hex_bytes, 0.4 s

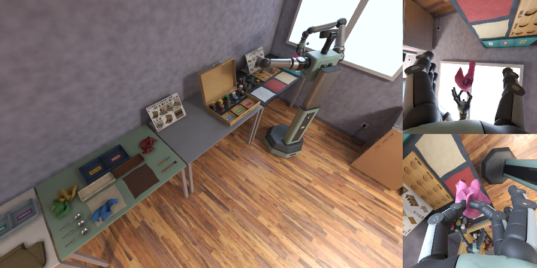R 1203 1135 2288, 0 100 -1, 29 -1 -96, 0, tips 0 -12 143, 23 77 145, 0 5 143, -23 78 145. L 884 1297 2203, 83 50 25, -29 0 96, 126, tips 0 76 145, 23 -74 147, 0 -74 147, -23 -74 147. Base. Camera 1618, -1 76 65, 100 1 0

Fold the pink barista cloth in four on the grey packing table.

8167FA803800800800FFF8008008008008008008008008008008008007F580581080A8028020008008008008008008008008008008008008007E4846814
